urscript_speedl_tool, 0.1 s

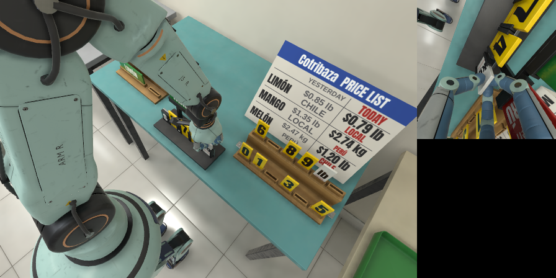R 10 631 349, 9 99 10, 66 -13 74, 0, tips 0 -10 145, 5 5 145, -5 5 144. Base. Camera 1561, 2 87 50, 100 -2 0

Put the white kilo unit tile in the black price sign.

speedl(in_tool([0.000, 0.000, 0.000, 0.00, 0.00, 0.00]), a=5)
rq_move(255)
set_thumb([0.000, -0.156, 0.065])
set_index([0.180, 0.105, 0.105])
set_middle([-0.180, 0.100, 0.105])
set_base([0.000, 0.000, 0.00])
